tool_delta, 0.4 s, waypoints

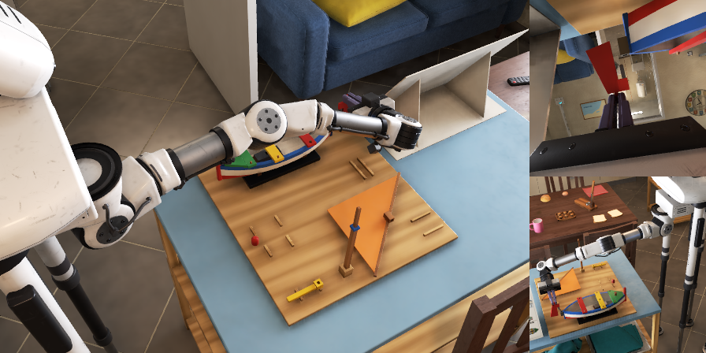R 217 905 1056, -46 26 85, -88 1 -48, 5. Base. Camera 1073, 0 76 66, 100 1 0

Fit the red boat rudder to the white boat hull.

R505507504500500501495 B500500500
